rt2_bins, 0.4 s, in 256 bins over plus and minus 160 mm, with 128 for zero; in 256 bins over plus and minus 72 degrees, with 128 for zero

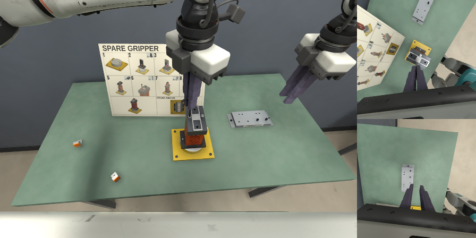R 482 -351 1011, 0 0 -100, -100 0 0, 22. L 414 -32 1055, 1 -1 -100, -78 -63 0, 4. Base. Head 0 54. Camera 143 0 1358, 58 0 -81, 0 -100 0

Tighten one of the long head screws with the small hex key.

0 128 128 128 128 128 128 212 127 127 130 128 128 175 255 128 128 128 128 128
